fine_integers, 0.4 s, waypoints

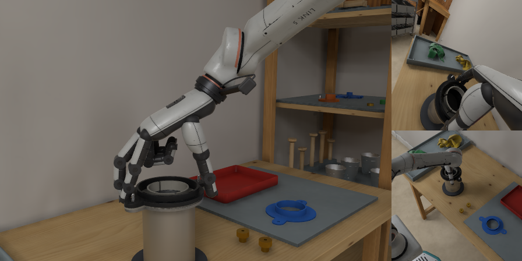R 596 150 158, 0 2 -100, 52 85 2, 136, tips 22 -15 175, 34 148 177, 9 149 178, -14 57 94, -30 56 85. Base. Camera 27 574 404, 74 -64 -18, -65 -76 0
59624,15047,15794,8474,30250,285,13630,2182,-1539,17525,3421,14844,17711,916,14881,17812,-1404,5683,9383,-2992,5593,8453,0,0,0

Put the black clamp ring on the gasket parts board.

59641,15018,15783,8400,30282,173,11757,2126,-854,17712,3351,14529,17786,911,14143,17807,-1412,5696,9405,-2954,5590,8449,-8,-93,5
